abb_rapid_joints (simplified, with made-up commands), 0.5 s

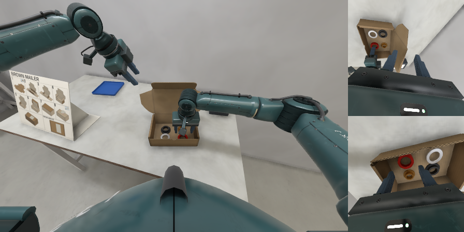R joints 77 23 -90 98 70 -84 75, 461 -48 80, 14 1 -99, -1 100 1, 65. L joints 104 45 -88 94 94 -74 -41, 556 157 310, 38 -29 -88, 92 2 39, 46. Torso joints 400. Base. Head 0 45. Camera 111 0 530, 71 0 -71, 0 -100 0
T_ROB_R: MoveAbsJ [76.9,23.3,-89.9,97.7,69.8,-84.1,74.8], v10, fine, tool0;
T_ROB_R: g_MoveTo 64.6;
T_ROB_L: MoveAbsJ [103.7,44.8,-87.6,94.4,94.3,-73.6,-41.2], v10, fine, tool0;
T_ROB_L: g_MoveTo 45.5;
Set_torso [399.5];
Set_base [0.0,0.0,0.0];
Set_head [0.0,44.9];

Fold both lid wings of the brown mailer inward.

T_ROB_R: MoveAbsJ [84.0,32.5,-85.0,98.5,81.5,-84.7,45.7], v200, fine, tool0;
T_ROB_R: g_MoveTo 57.8;
T_ROB_L: MoveAbsJ [98.5,24.2,-89.5,49.7,108.8,-94.8,-61.8], v400, fine, tool0;
Set_base [-0.1,0.2,0.0];
